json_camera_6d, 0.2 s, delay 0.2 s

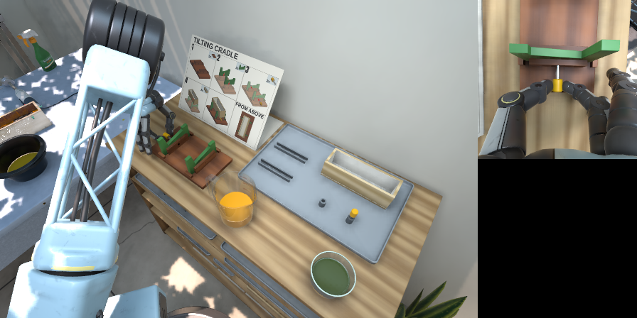R -279 -96 1011, 34 77 54, -64 61 -46, 12, tips 0 -19 175, 30 96 176, 0 17 177, -30 95 176. Base. Camera 756, -4 -63 -78
{"arm": {"position": [-0.279, -0.096, 1.011], "rotation": [0.684, 0.191, -0.704, -0.645, 0.610, -0.461], "gripper": 0.012, "thumb": [0.000, -0.019, 0.175], "index": [0.030, 0.096, 0.176], "middle": [0.000, 0.017, 0.177], "ring": [-0.030, 0.095, 0.176]}, "base": [0.000, 0.000, 0.000]}

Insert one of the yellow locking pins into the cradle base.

{"arm": {"position": [-0.269, -0.089, 1.007], "rotation": [0.679, 0.180, -0.712, -0.645, 0.610, -0.461], "gripper": 0.000, "thumb": [0.000, -0.001, 0.167], "index": [0.030, 0.096, 0.176], "middle": [0.000, -0.011, 0.164], "ring": [-0.030, 0.095, 0.176]}, "base": [0.000, 0.000, 0.000]}
